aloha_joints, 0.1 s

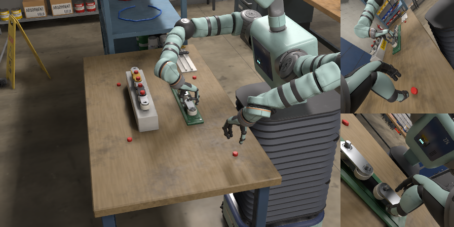R joints 104 24 -89 71 -84 114 25, 430 21 49, -1 2 -100, -100 -3 1, 25, tips 13 14 104, 13 66 106, 6 36 58. L joints 49 125 -59 133 152 -37 -54, 344 332 73, 0 -1 -100, -51 86 0, 37, tips 13 -15 104, 20 -64 105, 5 -63 105. Torso joints 190. Base. Camera 771 1465 936, -15 -83 -53, -98 20 -4
[0.848, 2.178, -1.035, 2.329, 2.657, -0.637, -0.936, 0.45, 0.013, -0.015, 0.104, 0.020, -0.064, 0.105, 0.005, -0.063, 0.105, 1.818, 0.411, -1.545, 1.239, -1.472, 1.994, 0.429, 0.31, 0.013, 0.014, 0.104, 0.013, 0.066, 0.106, 0.006, 0.036, 0.058, 0.190, 0.000, 0.000, 0.000]

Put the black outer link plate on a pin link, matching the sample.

[0.848, 2.179, -1.035, 2.329, 2.657, -0.637, -0.937, 0.46, 0.013, -0.014, 0.104, 0.020, -0.064, 0.105, 0.005, -0.064, 0.105, 1.818, 0.412, -1.544, 1.241, -1.472, 1.993, 0.430, 0.31, 0.013, 0.013, 0.104, 0.013, 0.066, 0.106, 0.006, 0.036, 0.061, 0.190, 0.000, 0.000, 0.000]
